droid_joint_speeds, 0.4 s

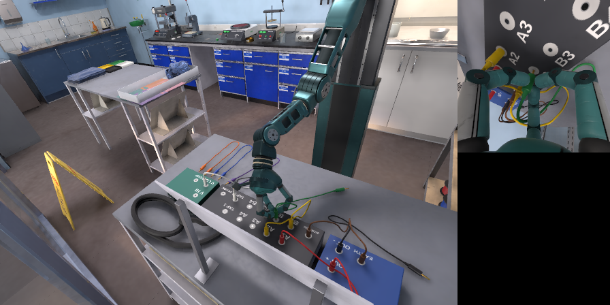R joints 10 29 53 37 -40 161, 631 6 896, 15 38 -91, -99 6 -14, 11, tips 0 -15 137, 10 6 135, -12 7 137. Torso joints 809. Base. Camera 1043 224 1503, -59 -54 -60, -59 79 -12

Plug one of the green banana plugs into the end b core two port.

[0.00, 0.00, 0.00, 0.00, 0.00, 0.00, 0.91, 0.000, -0.012, 0.003, 0.012, 0.004, 0.001, -0.013, 0.008, 0.002, 0.000, 0.000, 0.000, 0.000]
